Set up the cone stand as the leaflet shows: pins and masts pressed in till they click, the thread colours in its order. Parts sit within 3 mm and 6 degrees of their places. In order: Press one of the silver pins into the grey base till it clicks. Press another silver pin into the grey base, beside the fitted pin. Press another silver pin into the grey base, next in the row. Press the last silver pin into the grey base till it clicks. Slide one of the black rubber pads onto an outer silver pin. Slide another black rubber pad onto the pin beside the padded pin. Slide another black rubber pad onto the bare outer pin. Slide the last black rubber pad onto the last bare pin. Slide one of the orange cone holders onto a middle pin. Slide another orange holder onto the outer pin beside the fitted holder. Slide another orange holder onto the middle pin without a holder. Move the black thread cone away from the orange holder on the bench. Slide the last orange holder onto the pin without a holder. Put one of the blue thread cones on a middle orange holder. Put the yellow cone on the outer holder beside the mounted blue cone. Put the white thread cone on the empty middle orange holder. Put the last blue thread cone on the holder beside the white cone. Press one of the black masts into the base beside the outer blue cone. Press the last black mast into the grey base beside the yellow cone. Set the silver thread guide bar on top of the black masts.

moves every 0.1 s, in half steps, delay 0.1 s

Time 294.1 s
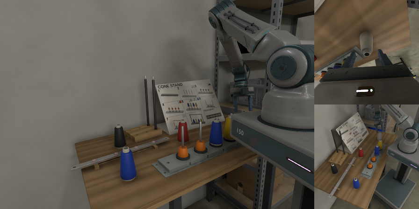C514 R617570476500596470600500500068e573455446

R502534489
R500522493e499514508
R499512496e495508504
Re498504501
hold
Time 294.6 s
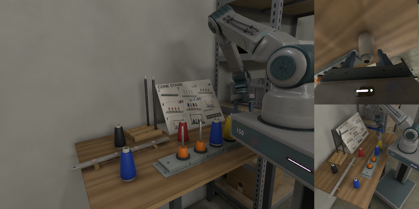C514 R617578474500596470600500500068e573459449

R500498500501500502460
R500500500501500502460
R500500500500500500460
R500500500499500498490
R500498500500500500490
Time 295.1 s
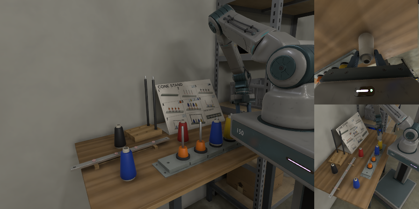C514 R617578474500596471600500500045e573459449

R500486500500500500490
R497472500
R482462489
R466458481500502500500
R463462480
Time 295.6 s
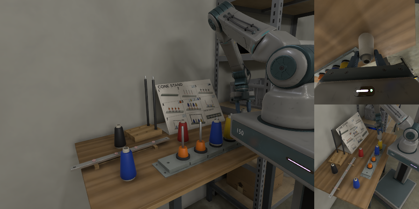C514 R615573473500596471600500500045e572455446

R471474484
R484488492
R495496496
hold
hold
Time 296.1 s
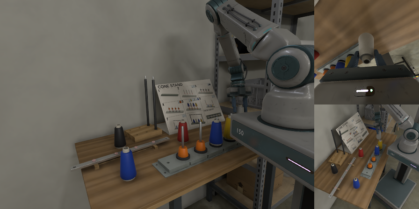C514 R609567470500596471600500499045e568449440

R489492496
R474482489
R453468478503502500500
R435458466e464458442
R422450459
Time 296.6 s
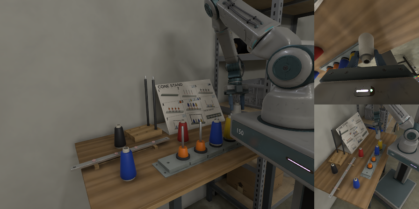C514 R602563466499596472600500498045e565445436

R415450456500502500500
R413450458501502502500
R414450455502500503500
R414452452502498503500
R414456449504498502500
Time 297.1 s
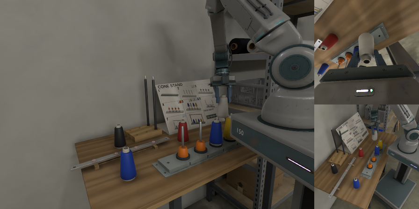C514 R578549454498596474600502498045e558432414

R417462442
R418468437501498502500
R420474430497498500500
R423478428493498498500
R432484429493498498500
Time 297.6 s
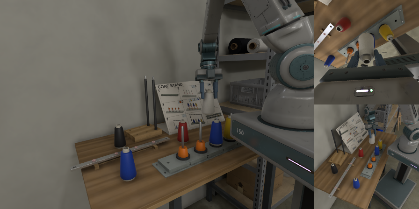C514 R556540437498597475600502499045e560422392

R439490436495500496500e500492457
R456492451496500498500e499496468
R470496467
R487498482
hold
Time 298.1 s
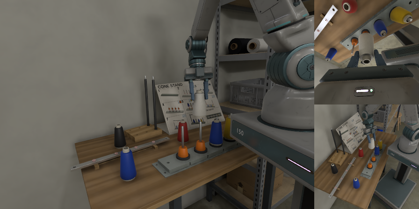C514 R544538424500596471600500500045e561419382

hold
hold
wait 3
R498500491
R498500481
R498500471
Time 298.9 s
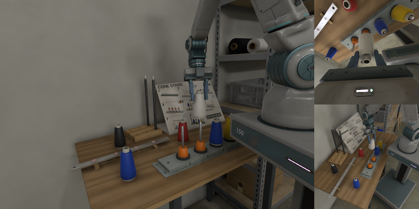C514 R543538422500596471600500500045e561419382

R499502466
R499508468
R498514474
R500526483
R500538493
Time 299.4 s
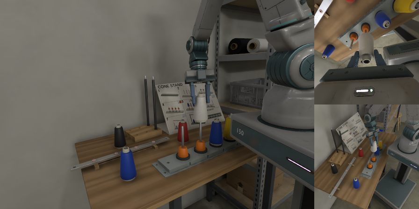C514 R543541414500596471600500500045e564417379

R500556497
R500570500
R500576500
R500574500
R503566500
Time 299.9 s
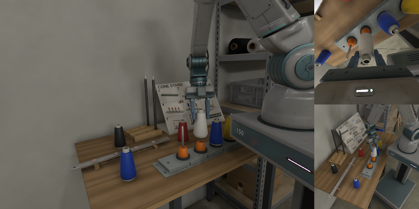C514 R543558414500596471600500500045e550425385

R503556500
R500542500
R500528500
R500514500
R500506500
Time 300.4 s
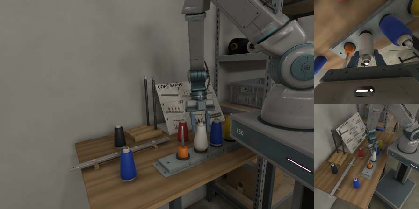C514 R543570414500596471600500500045e540434394

hold
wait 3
R500500500
R500504500
R500508500500500500523
R500506500
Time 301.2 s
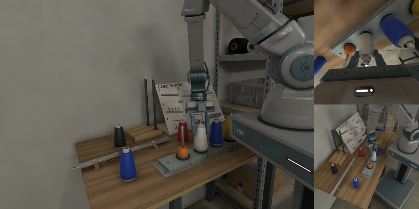C514 R543571414500596471600500500050e539435395

hold
hold
R500498500
R500486503
R500472510
R499472526e507490490
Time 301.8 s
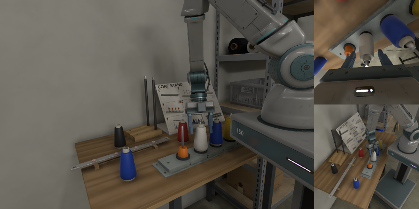C514 R543571414500596471600500500068e540435395

R493478540
R480490550
R468498551
R454500535
R437500512
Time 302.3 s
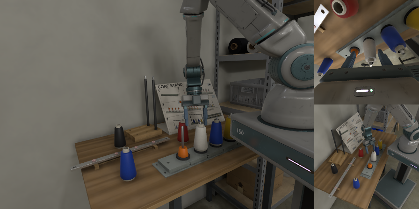C514 R539566425500596471600500500068e539435395

R419498486
R408496464500502500500
R404496452
R406496445
R408498441e477512450
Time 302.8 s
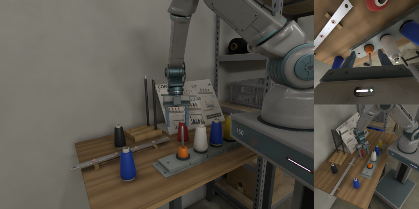C514 R517565420500596471600500499068e533439388

R409498438e476514448
R410498437
R412496436
R414496435
R415496434
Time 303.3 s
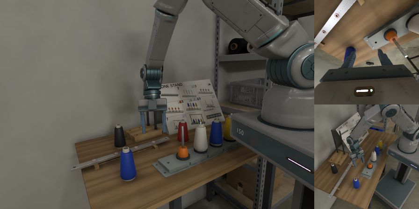C514 R493565404500596471600500499068e527442375

R420498437
R429498446
R447498460
R465500474
R483500488
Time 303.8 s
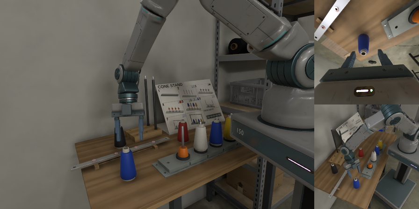C514 R473564388500596471600500499068e523447366

hold
hold
hold
hold
R500508497
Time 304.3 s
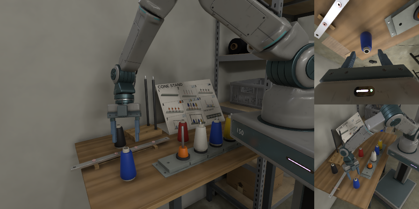C514 R471564387500596471600500499068e522448365

R500518493
R500532490
R499540488e482526493
R500546487
R499544486
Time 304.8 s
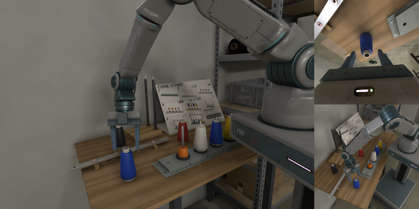C514 R471571385500596471600500499068e520452364

R502534489
R501524494
R502512496
hold
R500500500
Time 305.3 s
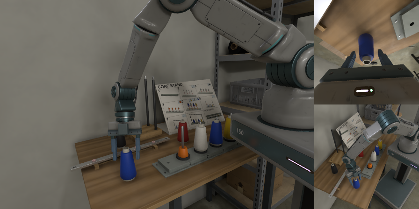C514 R471578382500596471600500499068e517456364

R500500500500500500460
R500500500500500500460
R500500500500500500460
R500500500500500500460
R500496500500500500490
R500486500500500500490
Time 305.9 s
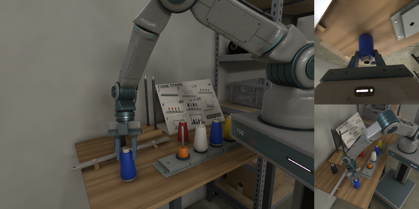C514 R471578382500596471600500499043e517456364

R501472502500500500490
R510460507500498500500
R521454514
R523460518502498499500
R519472516
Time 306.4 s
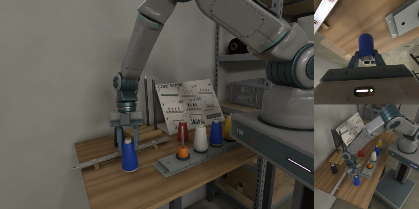C514 R474569384500596471600500500043e521451364

R510486507
R504496502500500500500
hold
hold
R508490507
R518476514500498500500
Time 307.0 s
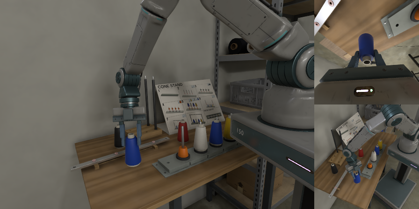C514 R476567386500596472600500501043e523448364

R535458526501496502500
R550444537503494500500
R562432543502492499500
R566430545502492499500
R569432548502488499500
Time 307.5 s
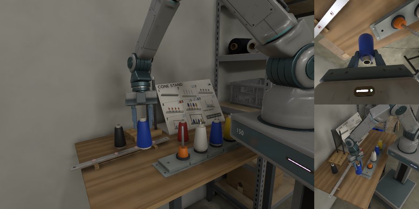C514 R488553395501596473600500506043e532437367

R573436550502484499500e556456511
R580446553503482500500
R584456552504482499500
R582470546502484499500
R578484537496486498500
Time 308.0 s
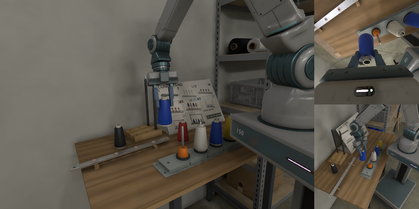C514 R509539408504597476598501520043e548425371

R561496522493492498500
R542502509493496498500
R521504502
hold
hold
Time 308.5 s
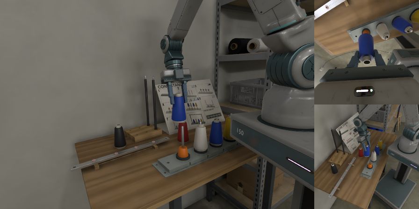C514 R521538412507596472597500525043e553422376

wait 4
R504500492
R507500482
R507500472
R509502468
R508508471
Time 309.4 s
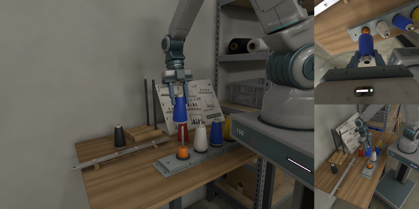C514 R522538409507596472597500525043e555421374

R508514477
R504526485
R501540492
R500556497
R500570500
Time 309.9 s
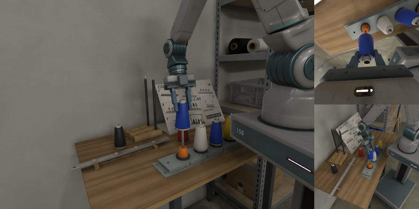C514 R523544403507596472597500525043e553422373

R501576502
R501574502
R500566500e448542517
R502556499
R500542500500500500500
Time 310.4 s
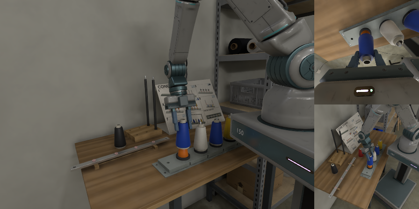C514 R523564403507596472597500525043e538433378

R500528500
R500514500
R500504500
hold
R500500500
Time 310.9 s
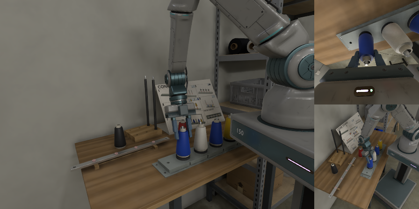C514 R523571403507596472597500525043e533437381

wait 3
R500500500
hold
R500504500
R500508500500500500525
hold
hold
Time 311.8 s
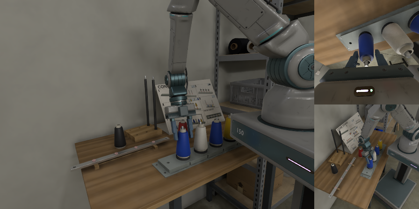C514 R523572403508596472597500526066e532438381

hold
R500498500
R500484503
R497468512
R492450529500504500500
R486438548500510500500
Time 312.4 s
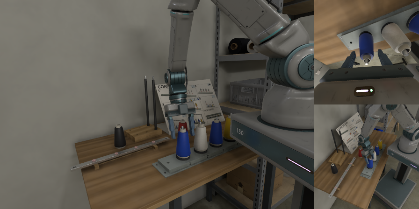C514 R523568404507596472597500525068e534436381

R481428564500516500500
R476420575500520500476
R474418579502522499500
R476418581503524500500
R474420582503530500500
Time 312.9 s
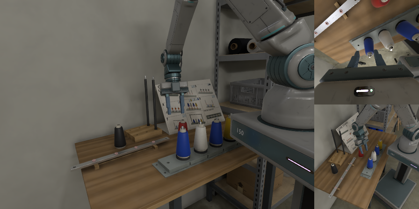C514 R518549421503596471599500511044e542430382

R472420583504532499500
R470420583506536498500
R468422584506540498500e492508513
R468424584506544498500e485514516
R466428588506546498500e482518523
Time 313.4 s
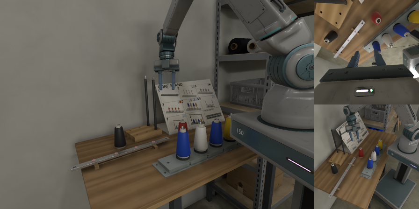C514 R511526444495597476598500479044e544429386

R465434594506548498500e478524534
R465444596506548498500e472534543
R465462596506546498500
R464482592504540499500
R471500572502528499500
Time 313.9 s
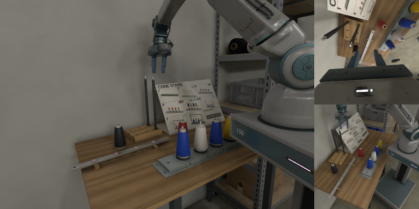C514 R502510468489598485580500440044e537437396

R482510549502516499500
R491508522
hold
R500502500
hold
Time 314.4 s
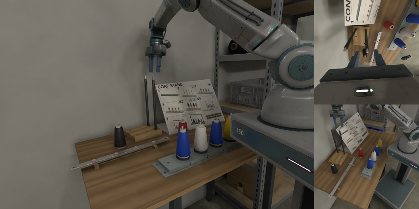C514 R498510480488599488570500429044e534444404

hold
hold
hold
R499512498
R496526495
R496544491
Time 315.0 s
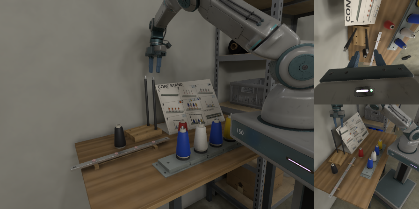C514 R498511480488599488571500429044e534444404

R494556492
R494562492
R494562492
R494550492
R495532494e488514497
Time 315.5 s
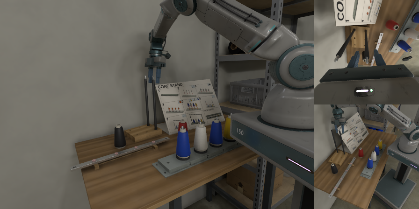C514 R496526478488599488571500429044e530448404

R499516498e490510497
R500506500
hold
R500498500500500500460
R500498500500500500460
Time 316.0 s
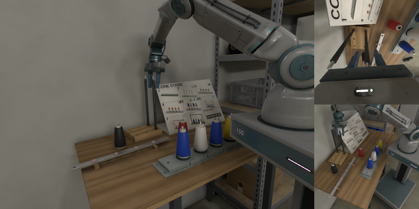C514 R495531477488599488571500429044e529450403

R500500500500500500468
hold
R502498499
R502492499
R500480500
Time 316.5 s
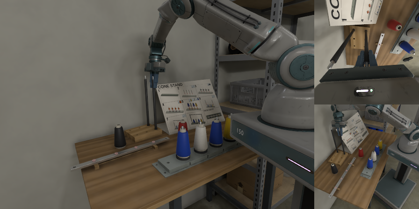C514 R495530477488599488571500429013e529450403

R500464500
R500454500
R500456500
R500466500
R500482500
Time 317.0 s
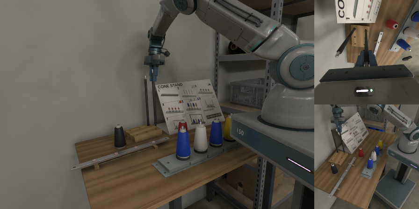C514 R495521477488599488571500429013e531447403

hold
hold
R504496485
R508492464
R511486432
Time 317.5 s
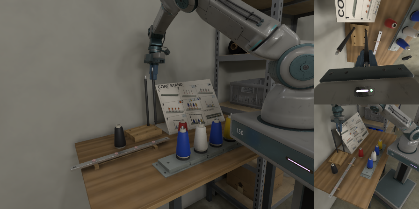C514 R496519475488599488571500429013e532445402

R515486406
R518488391e531444412
R522492386e540446410
R522498383e549450416
R522500383
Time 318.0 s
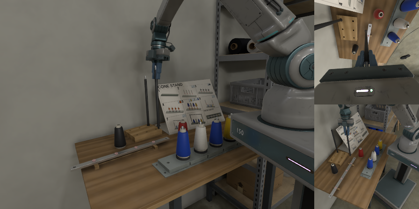C514 R500517448487598488571501429013e539432381

R521500384
R521502384
R521506384
R520510387500500500500
R521514394
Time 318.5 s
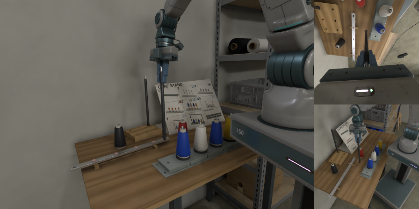C514 R506518417487598488571500429013e558420364

R519518406
R514516429e542488489
R510512453
R505506476
hold
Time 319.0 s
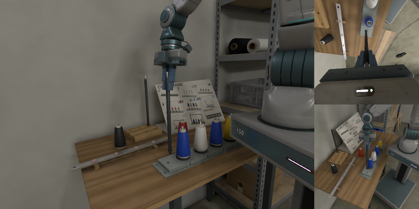C514 R510523397487598488571500429013e573415360

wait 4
R500500500
hold
hold
hold
R495506496
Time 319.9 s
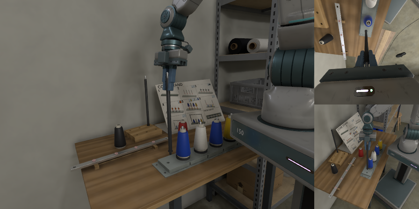C514 R510523397487598488571500429013e574415360

R490514493
R488518491
R490520493
R494518495
R495514496
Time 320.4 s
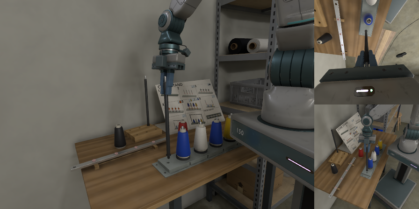C514 R507526396488598488571500429013e569416357

R499510498
R500508500
R501510502
R500514500
hold
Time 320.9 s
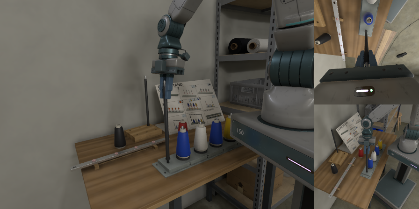C514 R507530395487598488571500429013e566417356

R500502500
hold
hold
R499506498
R500510497502500499500
